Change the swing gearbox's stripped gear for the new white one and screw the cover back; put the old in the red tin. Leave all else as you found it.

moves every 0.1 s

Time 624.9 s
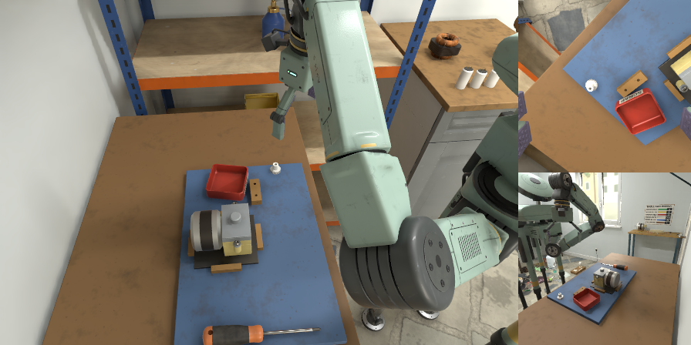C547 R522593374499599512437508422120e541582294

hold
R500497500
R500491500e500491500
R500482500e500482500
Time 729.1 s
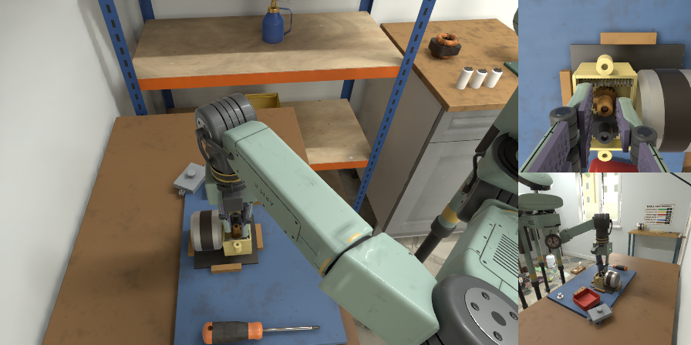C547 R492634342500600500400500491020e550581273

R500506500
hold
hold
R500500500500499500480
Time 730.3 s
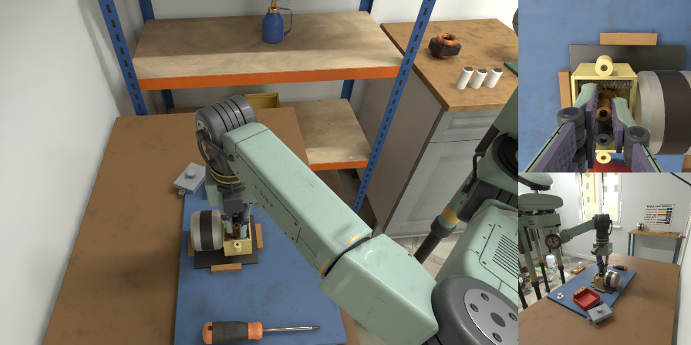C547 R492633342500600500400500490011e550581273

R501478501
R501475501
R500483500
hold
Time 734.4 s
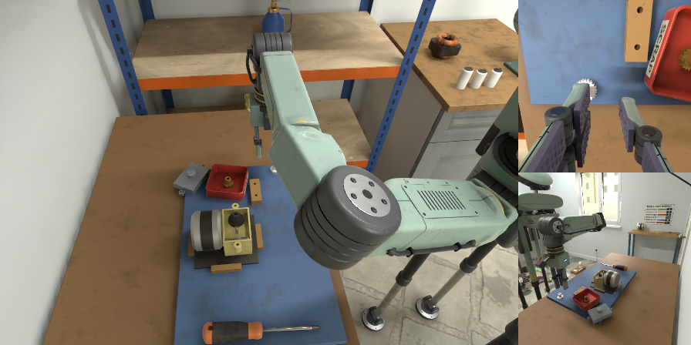C547 R510633395499600500400499490025e528578306

R520505510
R508503504
R502501501
hold
hold
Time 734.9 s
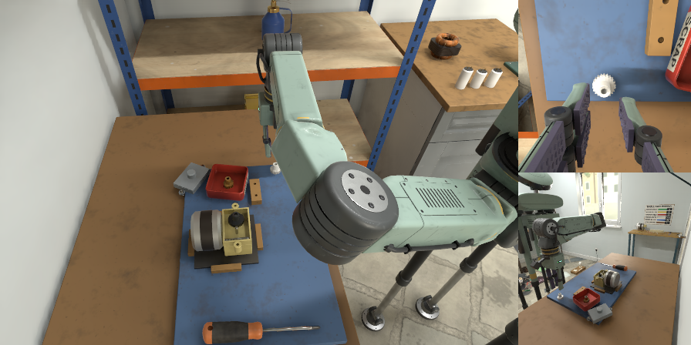C547 R514635397500600500400500490025e528578308

R500513500
R501524499
R501526499
R500519500
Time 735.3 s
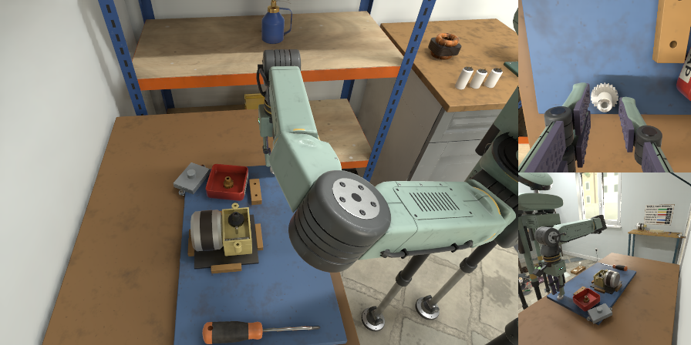C547 R514643397500600500400500490025e527581307

R500512500
R500507500
hold
hold
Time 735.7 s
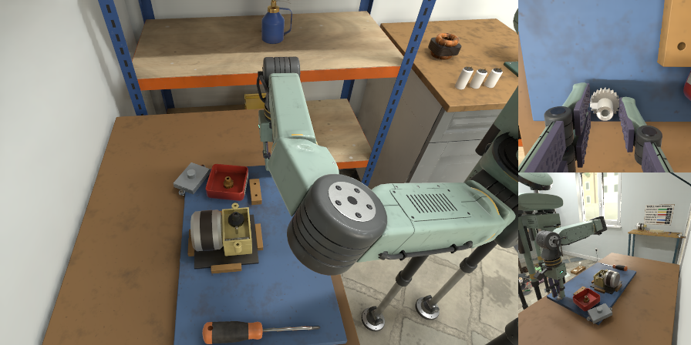C547 R514646397500600500400500490025e526583307

R500499500500500500474
hold
R500500500
hold
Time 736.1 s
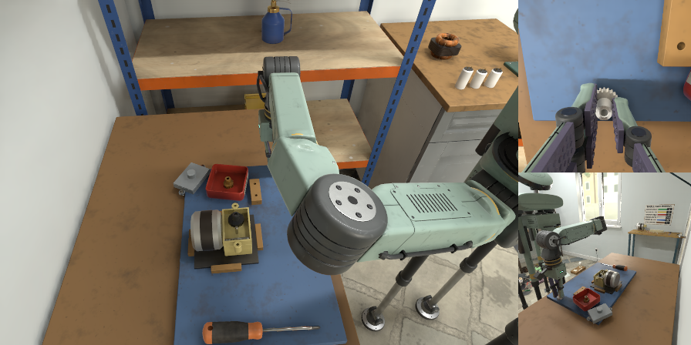C547 R514646397500600500400500490012e526583307

hold
hold
hold
hold
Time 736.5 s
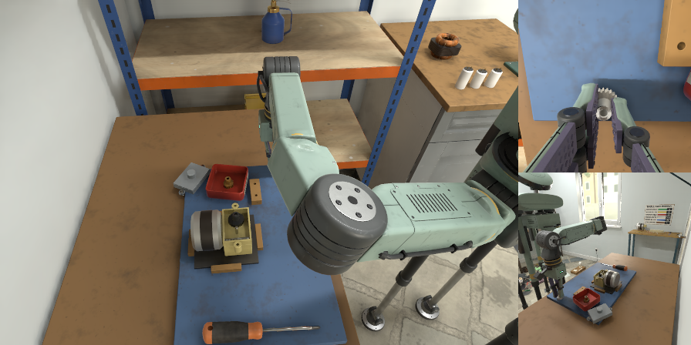C547 R514646397500600500400500490011e526583307

R500499500
R500495500
R500490500
R500484500
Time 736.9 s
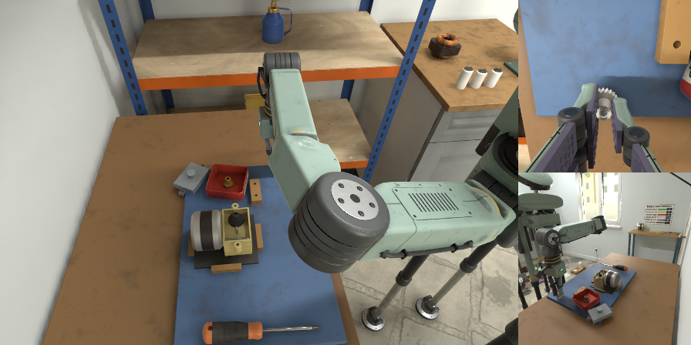C547 R514643397500600500400500490011e526582307

R500481500
R500487500
hold
hold
R500500500
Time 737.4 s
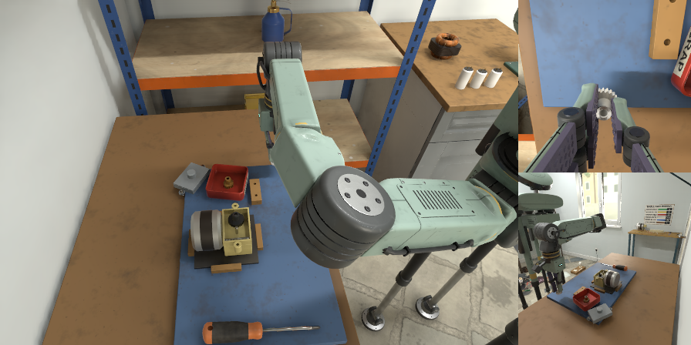C547 R514638397500600500400500490011e527579307

R499498498
R495487486
R489477471
R484476459
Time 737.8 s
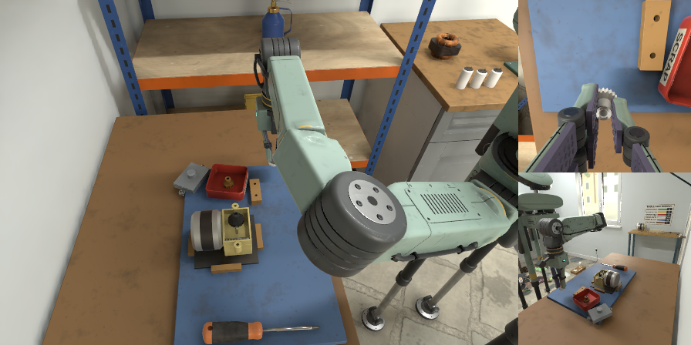C547 R511633391499600500400499490011e530578302

R481481452
R479486448
R479489446
R479491446
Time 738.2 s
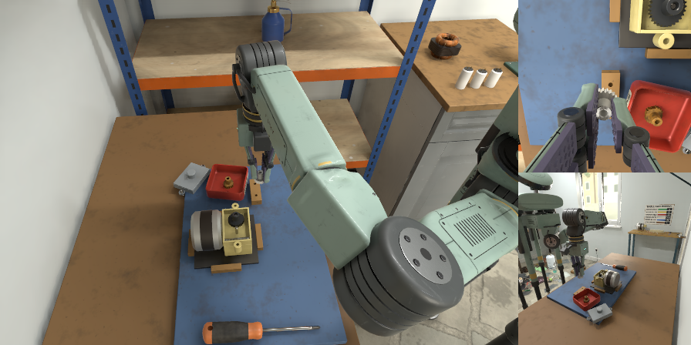C547 R503626369500600501400500490011e539578286

R480493448
R481496451
R483499456
R487502468
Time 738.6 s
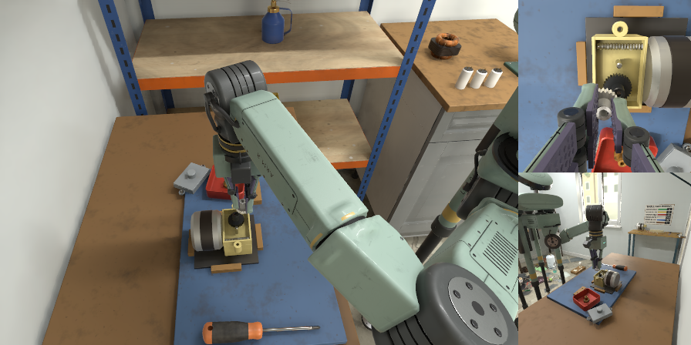C547 R494624348500600501400500490011e546581276

R492505480
R497504492
R499501498
hold
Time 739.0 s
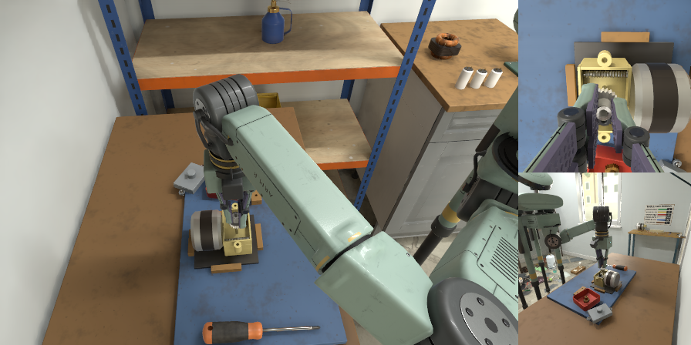C547 R492626342500600500400500490011e548582273

hold
R500506500
R499512501
R499513501
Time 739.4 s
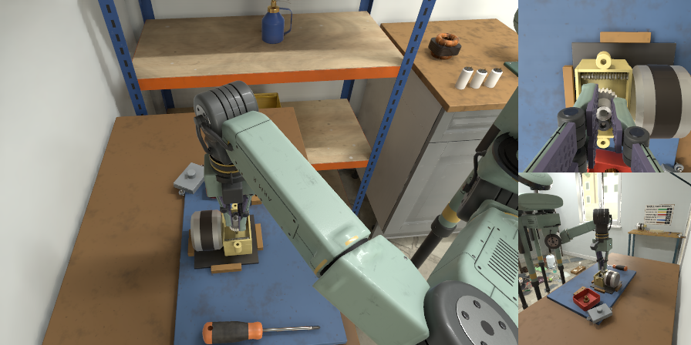C547 R492629342500600500400500490011e548584273

R500511500
R501512499
R500513500
R500510500
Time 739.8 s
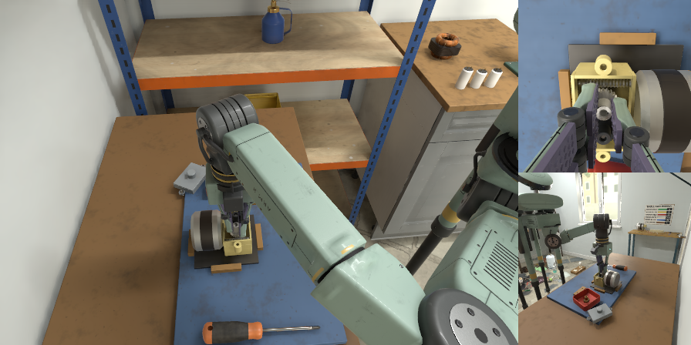C547 R492634342500600500400500490011e548586272

R500506500
R500503500
hold
hold
R500502500500500499514
